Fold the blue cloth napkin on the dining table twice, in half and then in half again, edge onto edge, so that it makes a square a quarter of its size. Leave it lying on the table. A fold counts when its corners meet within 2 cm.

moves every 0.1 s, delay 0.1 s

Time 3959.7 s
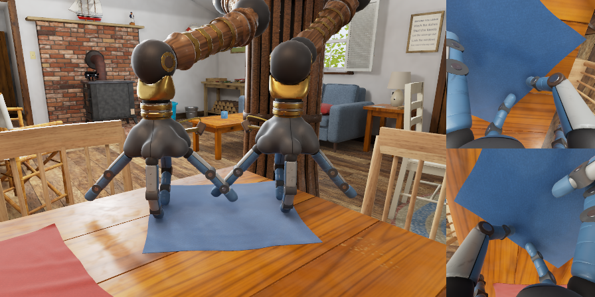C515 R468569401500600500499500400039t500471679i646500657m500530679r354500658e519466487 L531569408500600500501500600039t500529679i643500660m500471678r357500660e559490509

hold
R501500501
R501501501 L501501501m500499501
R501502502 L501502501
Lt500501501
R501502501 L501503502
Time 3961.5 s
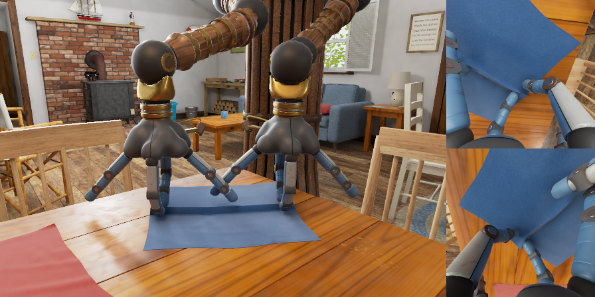C515 R468569401500600500499500400019t500481678i646500657m500520678r354500658e518466487 L531569408500600500502500600021t500519678i646500657m500478678r354500657e559490508

Rt500503501m500497501 Lt500496501m500503501
Rt500504500m500496500 Lt500496501m500503501
R501503501t500504500m500496500 Lt500496500m500504500
R501504501t500504501m500496501 Lt500495500m500504500
Rt500503501m500497501 Lt500496500m500504500
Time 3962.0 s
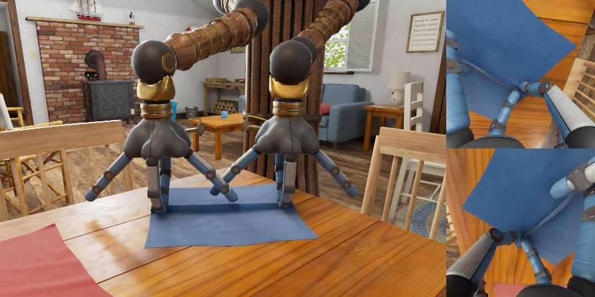C515 R468569401500600500499500400005t500489678i646500657m500513678r354500658e518466487 L531569408500600500502500600007t500512678i646500657m500484678r354500657e559490509

R501503502t500503501m500497501 Lt500496501m500503501
Rt500504501m500496501 Lt500496501m500503501
Rt500499500m500499500 Lt500496501m500503501
R501504502t500504498i498500502m500494497r501500501 Lt500497501m500505500
R501504502t500509495i494500505m500488493r505500504 Lt500496498m500504498
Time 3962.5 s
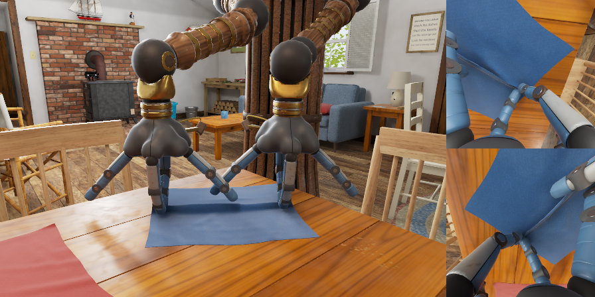C515 R468568401500600499499499400000t500491679i646500657m500510679r354500658e518466487 L531568408499600500502500600000t500506680i646500657m500488680r354500657e559490509

Rt500510495i492500506m500486493r507500506 Lt500492496i496500503m500510495r504500503
Rt500510495i492500506r508500506 L501504501t500488494i492500506m500514491r508500506
Ri492500506r508500506 L501503501i492500506m500515492r508500506
Ri492500505r508500506 Li492500506r508500506
Ri492500505r508500505 Li492500506r508500506
